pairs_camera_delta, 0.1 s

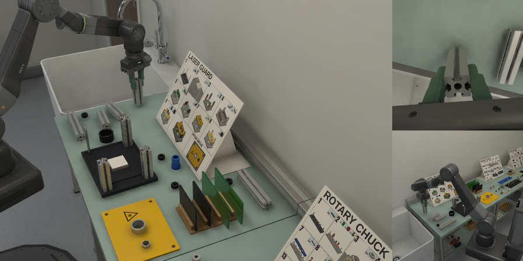R -234 -183 1929, 1 82 57, -70 41 -58, 30. Base. Camera 1923, -1 -82 -57

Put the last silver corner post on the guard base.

position x=-1 y=-34 z=-22 rotation rx=+0.1 ry=+0.0 rz=-0.1 grip=-30 | base forward=+0 left=+0 turn_left=+0.0
